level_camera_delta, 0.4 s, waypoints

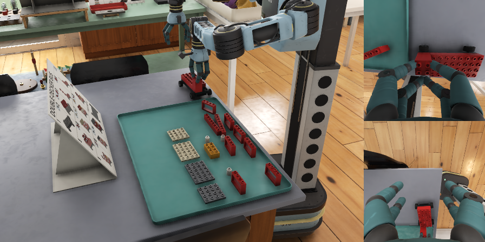R -39 589 1703, 0 100 -1, 95 0 30, 80, tips 19 -48 131, 19 48 131, -19 48 131, -19 -48 131. L 54 659 1421, 1 100 -1, -38 1 92, 19, tips 19 15 130, 19 -20 130, -19 -5 130, -19 3 129. Base. Camera 1510, -2 52 85, 100 3 0

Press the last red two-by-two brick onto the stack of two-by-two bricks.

R500500500500500500501i500501500m500500500r500499500 L499502500500500500527t500520500i500481500m500475500r500527501 B500500500
